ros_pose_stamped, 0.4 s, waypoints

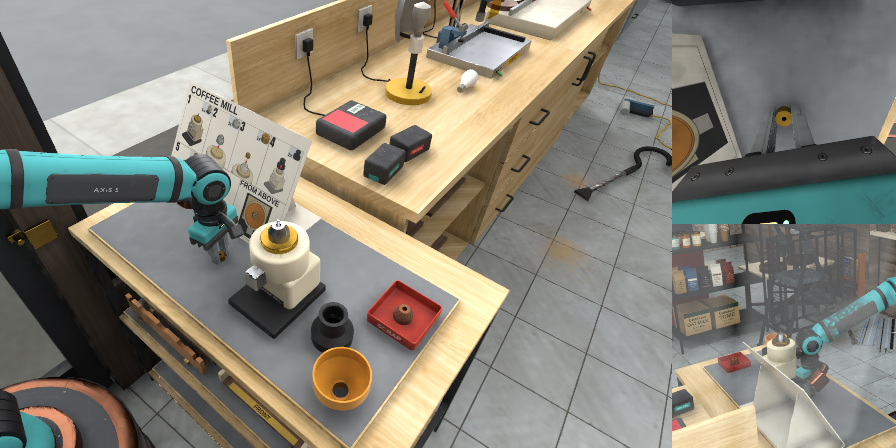R 578 -246 28, 0 0 -100, -100 3 0, 22. Camera 60 -781 807, 66 30 -69, 45 -89 4
pose: {position: {x: 0.5783, y: -0.2458, z: 0.0284}, orientation: {x: 0.697, y: -0.717, z: -0.001, w: 0.002}}
gripper: {position: 0.0215}

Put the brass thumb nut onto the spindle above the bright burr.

pose: {position: {x: 0.5738, y: -0.2904, z: 0.1750}, orientation: {x: 0.774, y: -0.633, z: -0.001, w: 0.000}}
gripper: {position: 0.0110}
